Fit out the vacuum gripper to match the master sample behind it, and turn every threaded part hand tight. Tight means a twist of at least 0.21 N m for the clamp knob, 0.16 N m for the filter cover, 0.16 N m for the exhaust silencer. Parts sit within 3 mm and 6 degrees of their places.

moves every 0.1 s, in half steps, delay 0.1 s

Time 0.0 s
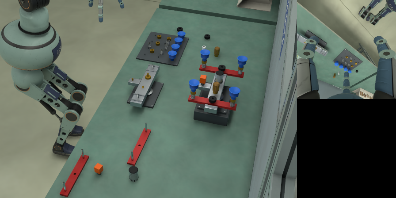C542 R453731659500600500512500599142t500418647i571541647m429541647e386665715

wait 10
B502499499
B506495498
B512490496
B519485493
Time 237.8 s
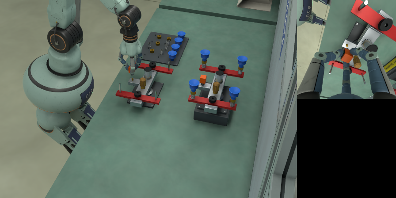C542 R482775608500600500594500467020t500484645i517509646m483509646e420660638

R503510499
R501504498501500498500i472489483m528489483
R500502500
hold
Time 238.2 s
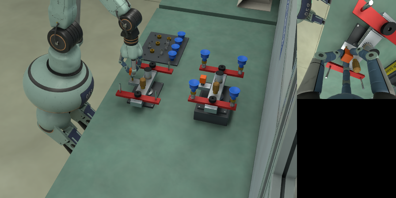C542 R483777608500600500595500469020t500484645i517509646m483509646e422660638

hold
hold
R500504500
R498508499
R498512499
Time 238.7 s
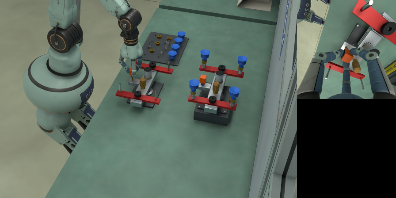C542 R483778608500600500595500468020t500484645i517509646m483509646e422660637

R500514500
R500514500
R500510500
R500506500
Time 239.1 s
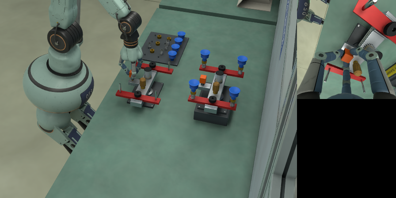C542 R482781608500600500595500468020t500484645i517509646m483509646e424660636

R500504500t500515492i471489482
hold
hold
hold
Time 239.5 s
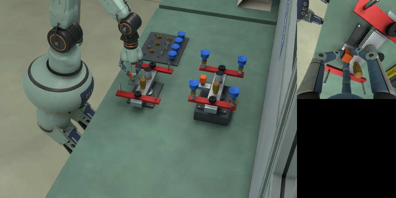C542 R483782608500600500595500468020t500484645i517509646m483509646e425660636

R500504500
R500506500
R500506500
R500506500
Rm529489482
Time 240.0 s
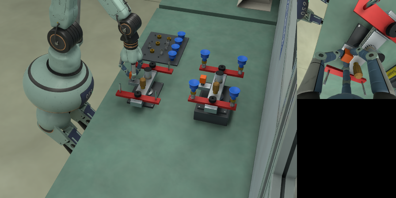C542 R483782608500600500595500468020t500484645i517509646m483509646e425660636

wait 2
R500502500t500509496i477493488m522494488
R500498500t500504498i482496492m517496492
R501496498t500501500i486498495m514498495
R501494498t500499500i489499496m510499496
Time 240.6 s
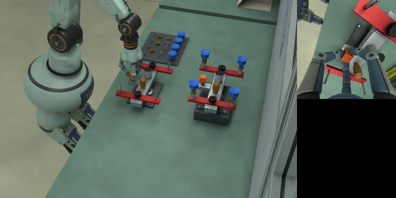C542 R482782608500600500595500468021t500483645i517509646m483509646e425660636

R501492498i491499497m508499497
Rt500499500i493499497m507499497
Ri494499497m505499498
R500498500i495499498
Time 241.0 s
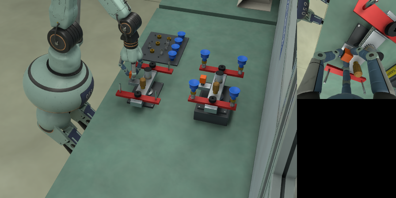C542 R483781608500600500595500468023t500481646i518510647m482509647e424660636

Ri496499499m503499499
Ri497499499
hold
Rm503500499
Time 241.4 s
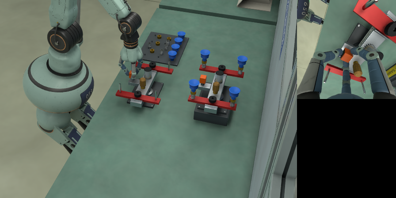C542 R483781608500600500595500468024t500481646i519509647m482509647e424660636

Ri497500499m502500499
hold
R500502500
hold
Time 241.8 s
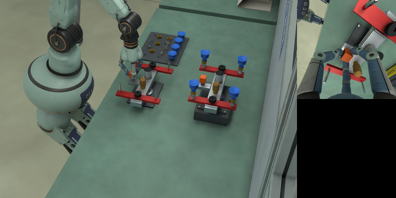C542 R483781608500600500595500468024t500481646i519510647m482509647e424660636

R500502500
R500502500
hold
hold
Rt500501500i495498499m505499499
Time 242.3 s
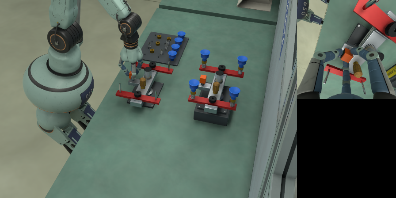C542 R483781608500600500595500468024t500481646i519510647m482509647e424660636

Rt500508497i487494494m513494494
Rt500515493i478489488m522489488
R500502500t500519490i473486482m527486483
R500506500
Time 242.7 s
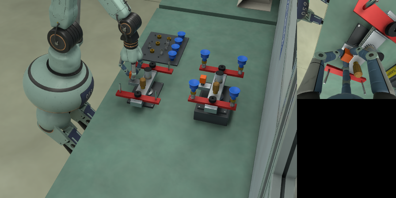C542 R483782608500600500595500468020t500484645i517508646m483508646e425660636

R500508500i473487483
R500508500t500516491
R501508498
hold
hold
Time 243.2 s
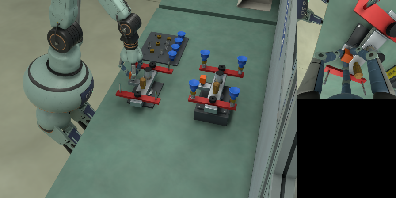C542 R483782608500600500595500468019t500484644i517508646m484508646e425660636

hold
R500504500t500511495i479492489m519492489
R500500500t500507497i484495493m515495493
R500496500t500504498i488497495m511497495
R500494500t500502500i490498497m509498497
R501494498t500501500i492500498m507499498
R503494499t500501500i493500498m506500498
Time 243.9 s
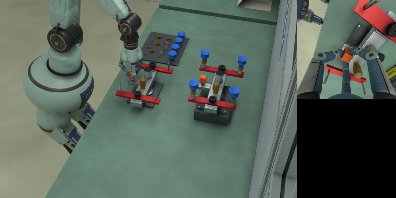C542 R482782608500600500595500468022t500482646i518508647m483508646e425660636

Rt500500499i494500498m505500498
Ri495501498m504500498
R500496500t500499500
Ri496501499m503501499
hold
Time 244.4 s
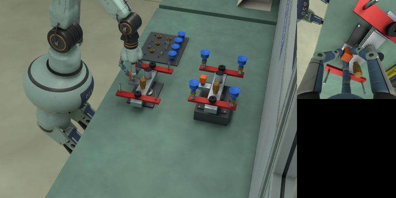C542 R483781608500600500595500468024t500480646i519509647m482509647e424660636

Ri497500499m503500499
hold
Rt500498500i499501499m500501499
R501500498t500494501i503503500m496504500
Rt500491501i506505500m494505500
Rm494505500
Rt500496500i504503499
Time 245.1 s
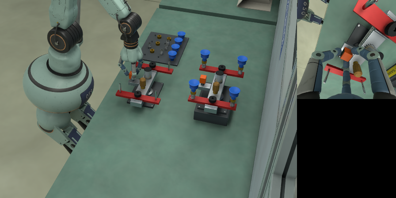C542 R483781608500600500595500468035t500473647i522512647m478513647e424660636

hold
hold
R500498500
R500492500
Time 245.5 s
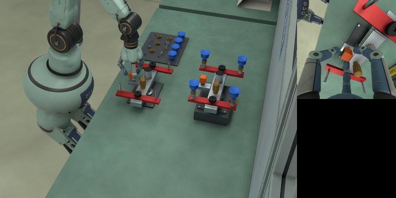C542 R483781608500600500595500468041t500471647i525514646m475515646e424660636

R501482503
R502464505500498500500
R505450512500494500500
R517448536500488500500
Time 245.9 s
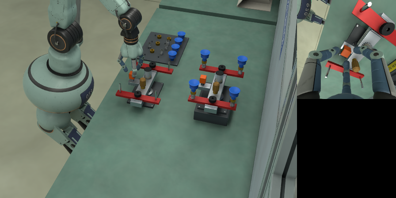C542 R483774610500600500596500470042t500471647i525514646m475515646e419659639

R529454565500484500500
R540472593500480500500
R543492613502476501500
R541508621502474501500
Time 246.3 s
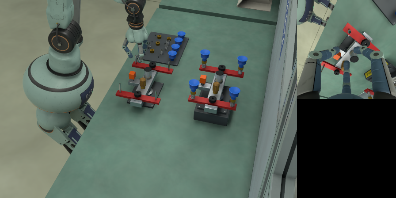C542 R490767625500600499598500483042t500471647i525514646m475515646e416659638

R538520621502474501500
R534528621503472499500
R530534620503472499500
R525538621503472499500
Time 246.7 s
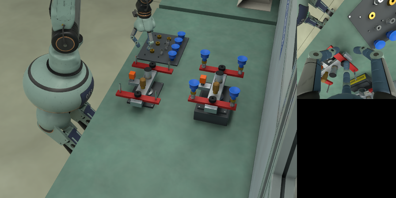C542 R498772655500600499600500505042t500471647i525514646m475515646e428661637

R521544624503472499500
R515550618503474499500
R511552614504476500500
R507548594504478500500
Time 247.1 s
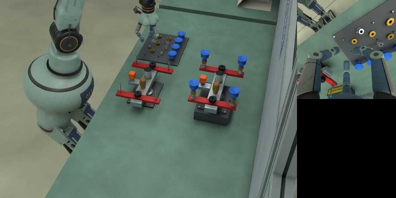C542 R501782681500600499597500525042t500471647i525514646m475515646e443665646

R504540565503482499500
R502530539503486499500
R501522523502492501500
R501514512502496501500
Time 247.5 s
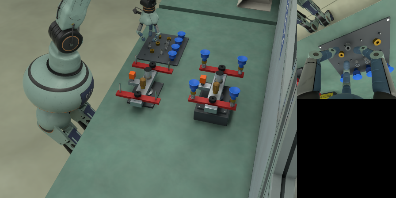C542 R501789692500600500594500535042t500471647i525514646m475515646e449669653

hold
R500502500
hold
hold
R501512498500510500500
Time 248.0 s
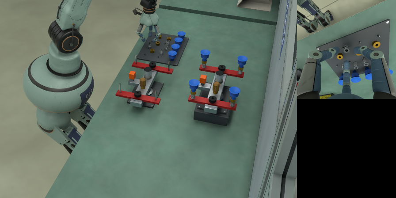C542 R502790692500600500593500536042t500471647i525514646m475515646e450669653

R502522496500520500500
R502526496500516500500
R501526498500508500500
R500524500
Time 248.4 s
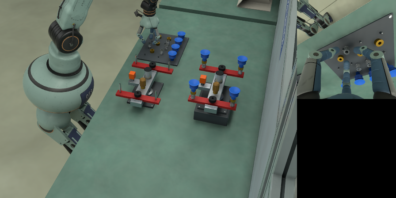C542 R502794692500600500596500526042t500471647i525514646m475515646e452670654

R500522500
R501514498
R499506497
R498502499
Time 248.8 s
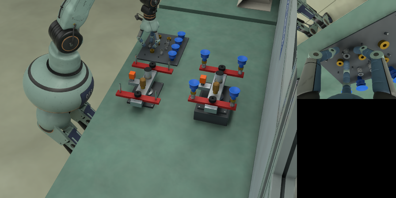C542 R502798692499600500597500525042t500471647i525514646m475515646e455672656

hold
hold
R501502503t500505500i496498500m504498500
hold
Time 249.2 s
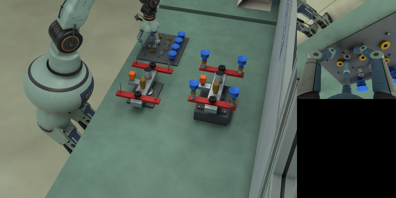C542 R502799692500600500597500525040t500472647i525514646m475515646e455672656

Rt500505500m504498500
Rt500505500i496498500m504497500
Rt500505500
Rt500505500i497498500m504497500
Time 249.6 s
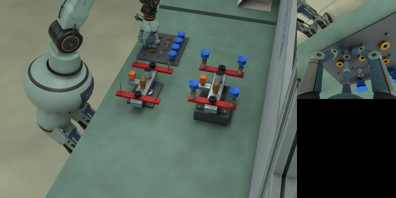C542 R502799692500600500597500525030t500478647i521512646m480512646e455672656

Rt500505500i496498500m504498500
R500502500t500505500m504498500
Rt500505500i496498500m504498500
Rt500505500i496498500m504498500
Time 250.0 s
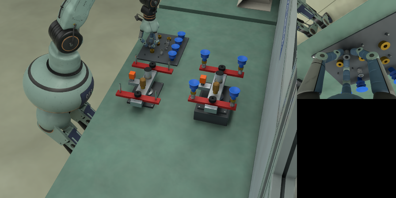C542 R502799692500600500597500525020t500484647i517510646m484509646e455672656

Rt500505500i496498500m504498500
Rt500505500i496498500m504497500
Rt500503499i497498499m503498499
R500500500t500507496i491494495m509495495
R500496500t500512493i486491491m515491491
